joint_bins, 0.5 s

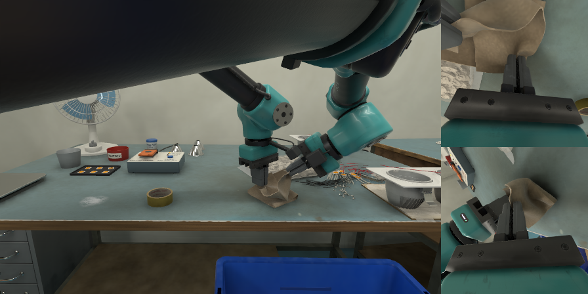R joints 2 70 42 32 73 -15, 812 -143 82, -2 77 -64, 4 -64 -77, 2. L joints -23 73 61 -23 52 -76, 773 -65 47, 8 -5 -100, -91 40 -9, 2. Camera 223 -285 277, 82 52 -23, 53 -85 1

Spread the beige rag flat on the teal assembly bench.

121 112 148 130 104 144 0 133 96 177 115 92 162 5
